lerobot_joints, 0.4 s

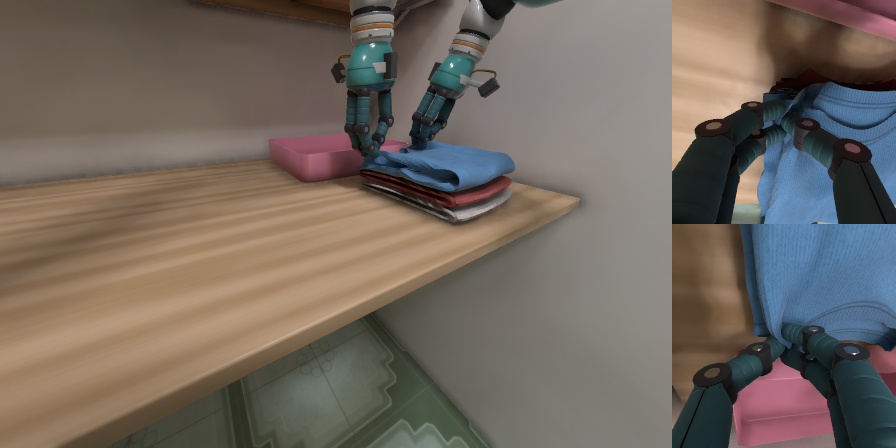R joints 108 41 -69 38 101 -80 -113, 712 -163 881, 10 29 -95, -68 72 15, 0, tips 0 -8 146, 12 6 148, -12 4 147. L joints 132 22 -114 54 -52 66 1, 616 -46 881, 7 -8 -99, 67 -73 11, 0, tips 0 6 147, 12 -7 147, -12 -5 147. Torso joints 398. Base. Head 2 28. Camera 189 3 952, 88 3 -47, 3 -100 0
{"right_j1.pos": 107.9, "right_j2.pos": 41.1, "right_j3.pos": -69.5, "right_j4.pos": 37.5, "right_j5.pos": 101.2, "right_j6.pos": -80.3, "right_j7.pos": -113.2, "right_grip.pos": 0, "right_thumb_x.pos": 0.0, "right_thumb_y.pos": -7.9, "right_thumb_z.pos": 146.4, "right_index_x.pos": 11.5, "right_index_y.pos": 5.8, "right_index_z.pos": 147.9, "right_middle_x.pos": -11.5, "right_middle_y.pos": 3.7, "right_middle_z.pos": 146.9, "left_j1.pos": 132.4, "left_j2.pos": 22.4, "left_j3.pos": -113.8, "left_j4.pos": 54.2, "left_j5.pos": -51.8, "left_j6.pos": 65.9, "left_j7.pos": 1.0, "left_grip.pos": 0, "left_thumb_x.pos": 0.0, "left_thumb_y.pos": 6.3, "left_thumb_z.pos": 146.7, "left_index_x.pos": 11.5, "left_index_y.pos": -6.6, "left_index_z.pos": 147.2, "left_middle_x.pos": -11.5, "left_middle_y.pos": -4.7, "left_middle_z.pos": 146.9, "t1.pos": 398.0, "forward.pos": 0.0, "left.pos": 0.0, "turn_left.pos": 0.0, "pan.pos": 2.0, "tilt.pos": 28.0}

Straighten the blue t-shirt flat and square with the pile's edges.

{"right_j1.pos": 107.4, "right_j2.pos": 40.5, "right_j3.pos": -69.3, "right_j4.pos": 36.8, "right_j5.pos": 101.0, "right_j6.pos": -79.9, "right_j7.pos": -113.7, "right_grip.pos": 0, "right_thumb_x.pos": 0.0, "right_thumb_y.pos": 12.0, "right_thumb_z.pos": 136.0, "right_index_x.pos": 11.5, "right_index_y.pos": -10.7, "right_index_z.pos": 139.8, "right_middle_x.pos": -11.5, "right_middle_y.pos": -10.6, "right_middle_z.pos": 139.6, "left_j1.pos": 132.1, "left_j2.pos": 23.1, "left_j3.pos": -114.1, "left_j4.pos": 55.5, "left_j5.pos": -52.2, "left_j6.pos": 64.9, "left_j7.pos": 1.4, "left_grip.pos": 0, "left_thumb_x.pos": 0.0, "left_thumb_y.pos": -15.1, "left_thumb_z.pos": 135.6, "left_index_x.pos": 11.5, "left_index_y.pos": 8.3, "left_index_z.pos": 140.1, "left_middle_x.pos": -11.5, "left_middle_y.pos": 9.2, "left_middle_z.pos": 140.3, "t1.pos": 398.0, "forward.pos": 0.0, "left.pos": 0.1, "turn_left.pos": 0.0, "pan.pos": 1.9, "tilt.pos": 28.0}
